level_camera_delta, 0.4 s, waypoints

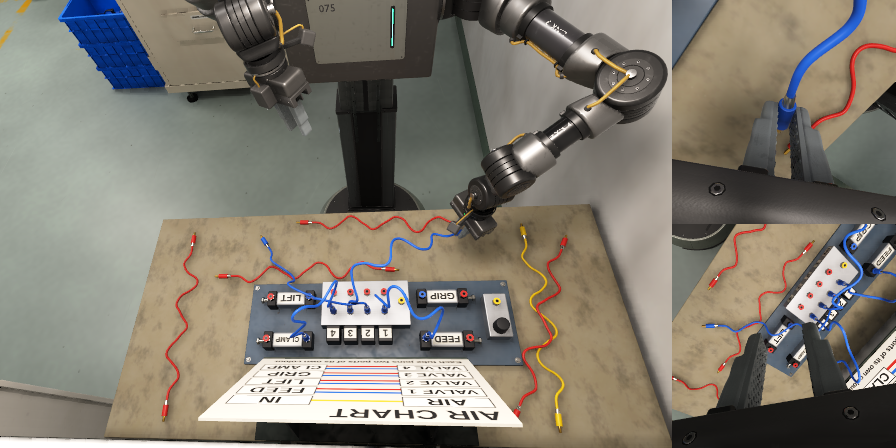R -133 550 534, 20 97 -12, 76 -23 -61, 30. L 225 932 489, -14 99 7, -44 -12 89, 12. Base. Camera 1048, -9 87 49, 99 11 0

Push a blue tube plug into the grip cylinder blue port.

R498501500 L470496468469486545488 B500500500
